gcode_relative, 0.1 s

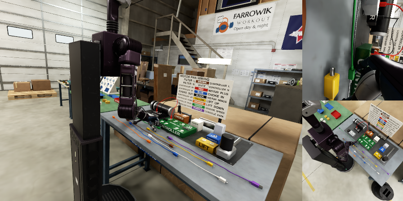R 363 -111 13, 28 -71 -64, 93 36 0, 41, tips 13 2 105, 13 76 105, 6 36 62, -8 34 55, -18 33 50. Base. Camera -330 -817 463, 63 74 -24, 77 -64 8

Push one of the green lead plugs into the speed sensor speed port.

G91 G1 X-2.6 Y-0.5 Z-1.1 A0.0 B0.0 C-1.0 S41.1
